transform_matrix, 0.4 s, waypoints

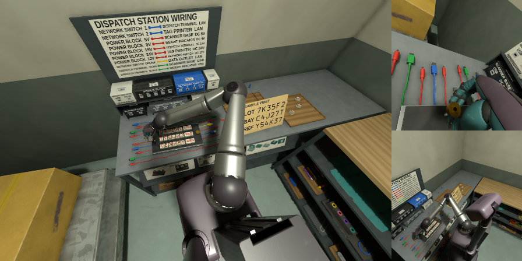R 504 251 63, 0 -1 -100, 60 80 0, 22, tips 15 28 124, 24 65 125, 7 65 125, -10 43 56, -22 42 51. Base. Camera 11 131 771, 53 -18 -83, -32 -95 0
matrix: -0.801 0.599 0.001 0.504 0.599 0.801 -0.006 0.251 -0.004 -0.004 -1.000 0.063; gripper: 0.022; thumb: 0.015 0.028 0.124; index: 0.024 0.065 0.125; middle: 0.007 0.065 0.125; ring: -0.010 0.043 0.056; little: -0.022 0.042 0.051
base: 0.000 0.000 0.000

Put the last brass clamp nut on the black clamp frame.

matrix: -0.801 0.599 0.000 0.503 0.599 0.801 -0.006 0.248 -0.004 -0.004 -1.000 0.054; gripper: 0.008; thumb: 0.016 0.041 0.121; index: 0.022 0.058 0.123; middle: 0.006 0.058 0.123; little: -0.021 0.041 0.051
